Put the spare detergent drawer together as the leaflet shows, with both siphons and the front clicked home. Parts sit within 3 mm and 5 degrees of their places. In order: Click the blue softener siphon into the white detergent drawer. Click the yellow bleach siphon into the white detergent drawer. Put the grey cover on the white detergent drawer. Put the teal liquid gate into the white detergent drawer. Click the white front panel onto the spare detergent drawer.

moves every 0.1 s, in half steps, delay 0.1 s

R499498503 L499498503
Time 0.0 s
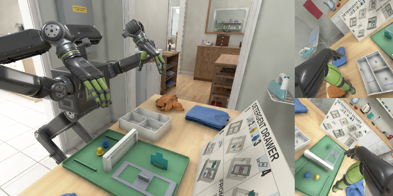C522 R458552377500600500591500459096t515488623i521606624m504606625r487607622l472604602e364525371 L505545456500600500409500541096t515512623i521394624m504394625r487393622l472396602e508535528

R499494503 L499494503
R499482503e500484500 L499482503e500484500
R499466503e500466500 L499466503e500466500
R501452502e500456500 L499452503e500456500
R499444503e501452502 L499446503e498452497
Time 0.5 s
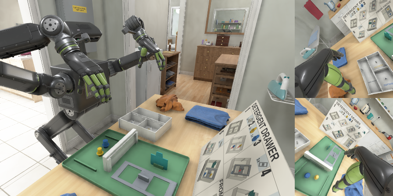C522 R458545377500600500591500459096t515488623i521606624m504606625r487607622l472604602e364519371 L505539456500600500409500541096t515512623i521394624m504394625r487393622l472396602e508529528

R499446503e501454502 L499448503e498452497
R499456503e500458500 L499456503e500458500
R499458503e500460500 L499458503e500458500
R499458503e500460500 L499458503e500460500
R499458503e500460500 L499460503e500460500
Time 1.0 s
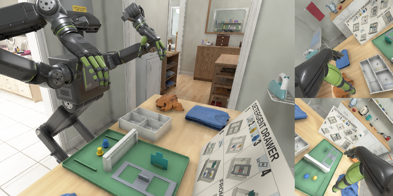C522 R458533377500600500591500459096t515488623i521606624m504606625r487607622l472604602e364507371 L505526456500600500409500541096t515512623i521394624m504394625r487393622l472396602e508517527

R499462503e499462498 L499464503e501462502
R499474503e499470496 L499474503e504470502
hold
hold
hold
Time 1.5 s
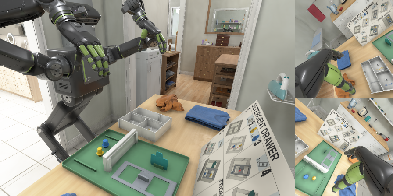C522 R458528377500600500591500459096t515488623i521606624m504606625r487607622l472604602e364501371 L505522456500600500409500541096t515512623i521394624m504394625r487393622l472396602e508511528

R498494504
hold
B499498501
B495490506
B489477514
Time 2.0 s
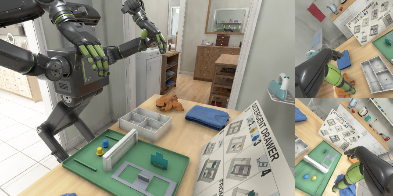C522 R458527377499600500592500460096t515488623i521606624m504606625r487607622l472604602e364501369 L505522456499600500408499540096t515512623i521394624m504394625r487393622l472396602e506511527

B483464522
B480456526
B479453527
B481457525
B485466521
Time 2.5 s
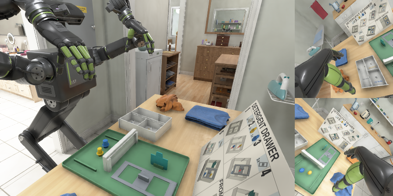C522 R448528364500600501595500468096t515488623i521606624m504606625r487607622l472604602e357501350 L487521447500600501405500532096t515512623i521394624m504394625r487393622l472396602e484511520

B491480513
hold
hold
hold
hold
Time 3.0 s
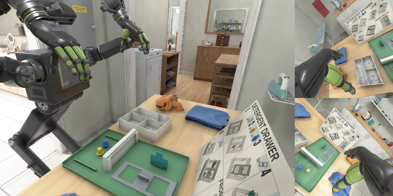C522 R449527364500600500596500471096t515488623i521606624m504606625r487607622l472604602e356500346 L486521448499600500404500529096t515512623i521394624m504394625r487393622l472396602e480511519

hold
hold
hold
hold
hold
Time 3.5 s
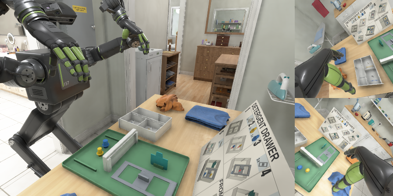C522 R448528363500600500595500470096t515488623i521606624m504606625r487607622l472604602e356501345 L485521446500600500405500530096t515512623i521394624m504394625r487393622l472396602e480511518

hold
hold
Ri501500500r500495501
Rm501500500r500472499l501485506
Ri502500500m502500500r501440477l505454502
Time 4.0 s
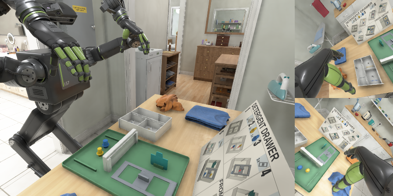C522 R448528363500600500595500470096t515488623i522605624m504606625r487597623l472601604e356501345 L485521446500600500405500530096t515512623i521394624m504394625r487393622l472396602e480511518

Rr502442452l507437477
Rr505467448l506453454
Rr502492472l504483460
Rr500499492l501499481
Rr500500498l500501494
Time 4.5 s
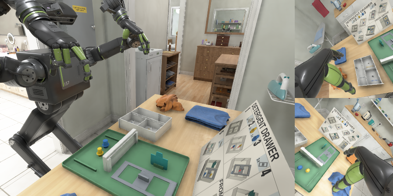C522 R448528363500600500595500470096t515488623i523606624m506606625r490539570l478539564e356501345 L486521447500600500404500530096t515512623i521394624m504394625r487393622l472396602e480511518

Rr500501496l500500496
R499498507504500498500
R501500515513502495500r500500498
R504500525525504492500r500500499e493512495
R507498535535504489500l501500500e490516494
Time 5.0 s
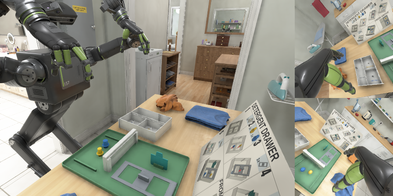C522 R449528366503599510595500469096t515488623i523606624m506606625r490540566l478539560e355503344 L486521447500600500404500530096t515512623i521394624m504394625r487393622l472396602e480511518

R511494546545506488500e490524489
R513488554558508486500e491532487
R514476561570510484500e487538484
R513462563583512486500e488544481
R512448562596514489500e490550480
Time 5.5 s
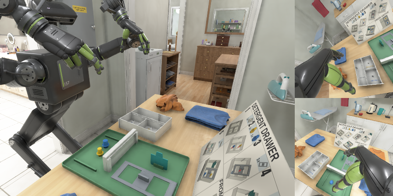C522 R453522382519576562593507463096t515488623i523606624m506606625r490540566l479539560e352511341 L485521447500600500405500530096t515512623i521394624m504394625r487393622l472396602e480511518

R511432555605514490500e490558480
R510416540617514495500e494562480
R507404519627512501500e499568480
R510400493635510508500e506572481
R512408467642506516500e514574484
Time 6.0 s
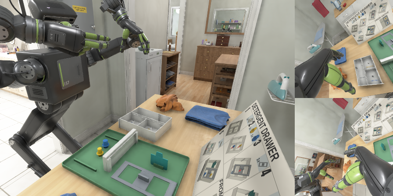C522 R457496391532477592588542479096t515488623i523606624m506606625r490540566l479539560e351527336 L485521447500600500404500530096t515512623i521394624m504394625r487393622l472396602e480511518

R519424441645500524500e521576484
R526448421651494530500
R540484412653488538500
R550522415652484545500
R560560433648480549500
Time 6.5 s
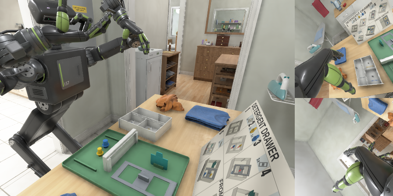C522 R466485366551414500571542556096t515488623i523606624m506606625r490540566l479539560e359546333 L486521446500600500405500530096t515512623i521394624m504394625r487393622l472396602e480511518

R567596460643476554500
R567622494638476561500
R560640525625478568500
R546652546612482572500
R526656554596488576500
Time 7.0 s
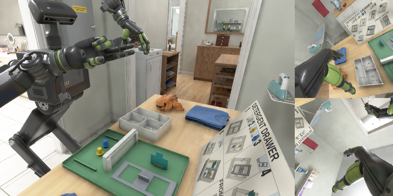C522 R485523363586499449550479584096t515488623i523606624m506606625r490540566l479539560e374560333 L486521447500600500404500530096t515512623i521394624m504394625r487393622l472396602e480511518

R504654559580492580500
R483644563567496580500
R467628567557498579500
R455608569547498573500e530506505
R445592567538498568500e524502503
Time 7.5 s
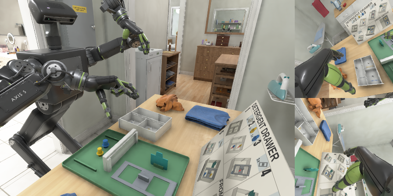C522 R479564381556580478567472568096t515488623i523606624m506606625r490540566l479539560e382564335 L486521447500600500404500530096t515512623i521394624m504394625r487393622l472396602e479511518

R439574561531498563500e522502504
R439556552522498556500
R443544543516498548500
R450532535512498541500
R459520526508498532500
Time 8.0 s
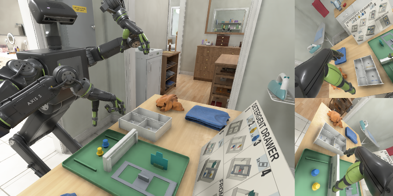C522 R462580395511599498575493566096t515488623i523606624m506606625r490540566l479539560e388565336 L486521447500600500405500530096t515512623i521394624m504394625r487393622l472396602e479511518

R471512517505498522500
R483506511502498512500
hold
hold
hold
hold
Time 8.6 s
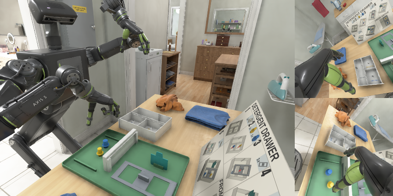C522 R458582397500600500575500566096t515488623i523606624m506606625r490540566l479539560e389566336 L486521447500600500404500530096t515512623i521394624m504394625r487393622l472396602e479511518

hold
R497494504
hold
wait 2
R499510503t500510501i500486501m500489500 L498498517e495492521
R500524504t500512501i500485501m500488500 L498498535e489486544
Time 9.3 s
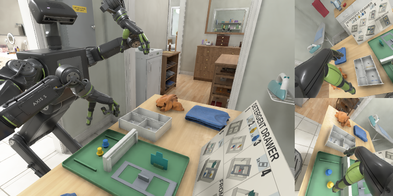C522 R458582397500600500575500566096t515488623i523605624m506606625r490540566l479539560e389566336 L486521447500600500405500530096t515512623i521394624m504394625r487393622l472396602e479510520

R500538504t500513501i501487500m500488500 L496496558e483482567
R500548504t500512500i501489500m500488500 L496496574e475482585
R499542503t500513500i500488500m500488500 L495496586e463480598
R497530504t500512500i500488500m500488500 L494498593e452484606
R498514501t500511500i500489500m500488500 L494498598e443488606
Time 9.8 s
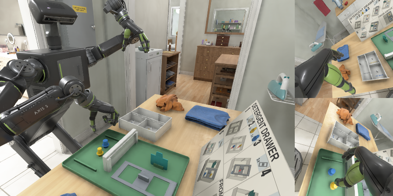C522 R458593398500600500575500566059t515509624i524581625m506585625r490540566l479539560e385569337 L485521465500600500404500530096t515512623i521394624m504394625r487393622l472396602e471505544

R498504501t500510500i500495500m500489500 L494500598e445504598
Rt500503500i500496500m500495500 L494500596e456522584
Rt500502500m500497500 L494500596e462536574
Rt500501500i500498500m500498500 L494498596e461540568
Rt501513498i499493499m500493498r500500498l500500498 L496498597e458542562
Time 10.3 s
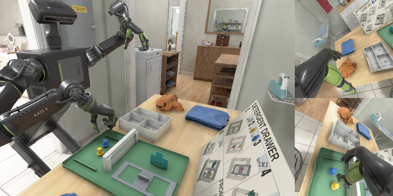C522 R458594398500600500575500566039t515519625i524572625m506573625r490540566l479539560e385569337 L484522491500600500405500530096t515512623i521394624m504394625r487393622l472396602e459512567

Rt500505499i500497499m500497499r500500499l500500499 L495496595e456542559
Rt500499500i500502500m501502500r500500501 L495496595
Rt499495501r500500501l500500501 L494498596
L494498596
L495498595
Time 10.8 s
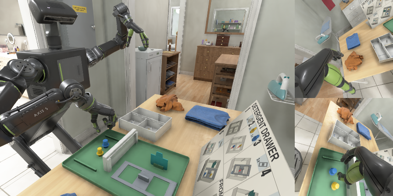C522 R458594398500600500575500566035t515522624i524572625m507572625r490540566l479539559e385569337 L484521517500600500405500530096t515512623i521394624m504394625r487393622l472396602e446524582

L496498592
L495498586
L497498576
L496498558
L497498538
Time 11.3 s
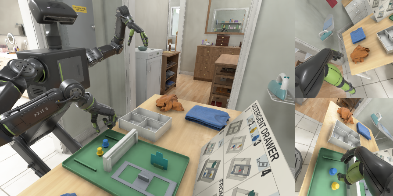C522 R458594398500600500575500566036t515521624i524572625m507573625r490540566l479539560e385569337 L483521541500600499405500530096t515512623i521394624m504394625r487393622l472396602e437533588

L498498517
hold
L499498498
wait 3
R501500497 L499496498
L498496496
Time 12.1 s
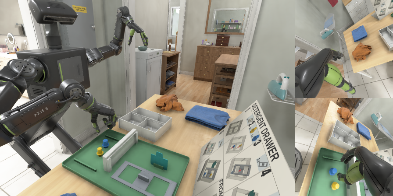C522 R458594398500600500575500566036t515521624i524572625m507573625r490540566l479539560e385569337 L483521544500600500405500530096t515512623i521394624m504394625r487393622l472396602e436534588

hold
hold
hold
R498516496
R496534497
R496548497
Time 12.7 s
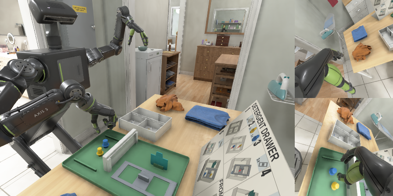C522 R458597397500600500575500566036t515521624i524572625m507573625r490540566l479539560e383570337 L483521544500600500405500530096t515512623i521394624m504394625r487393622l472396602e436533588

R497556499502500499500
R499552498
R499542498
R500528500
R500516500
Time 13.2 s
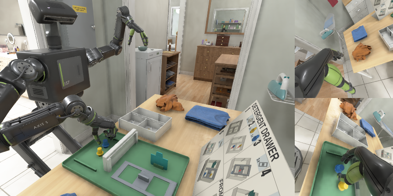C522 R458610397500600500575500566036t515521624i524572625m507573625r490540566l479539560e379574338 L483521544500600500405500530096t515512623i521394624m504394625r487393622l472396602e436533588

R499506498
hold
hold
Rt500506500i500495500m500496500
hold
Rt500506500i500495500m500495500
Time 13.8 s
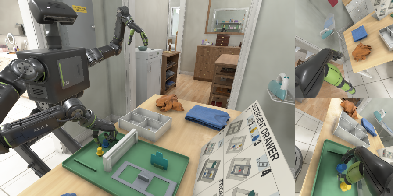C522 R458611397500600500575500566031t515524624i524570625m507571625r490540566l479539560e379574338 L483521544500600500404500530096t515512623i521394624m504394625r487393622l472396602e436533588

Rt500505500i500495500m500496500
Rt500504500i500495500m500496500
Rt500504500i500495500m500496500
Rt500504500i500495500m500496500
Rt500504500i500495500m500496500
